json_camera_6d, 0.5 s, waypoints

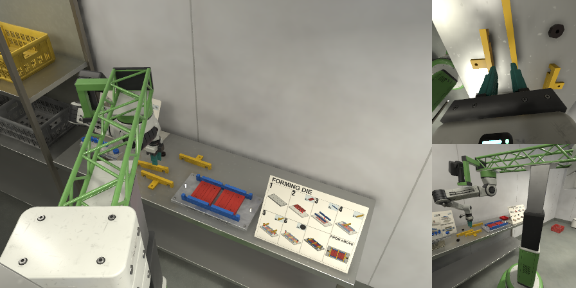R -309 86 2008, 1 76 65, 35 -61 71, 30. Base. Camera 1475, -1 -76 -65
{"arm": {"position": [-0.309, 0.086, 2.008], "rotation": [-0.937, -0.220, 0.273, 0.350, -0.610, 0.711], "gripper": 0.030}, "base": [0.000, 0.000, 0.000]}

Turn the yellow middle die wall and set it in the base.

{"arm": {"position": [-0.359, 0.078, 2.062], "rotation": [-0.942, -0.210, 0.261, 0.335, -0.619, 0.710], "gripper": 0.030}, "base": [0.000, 0.000, 0.000]}
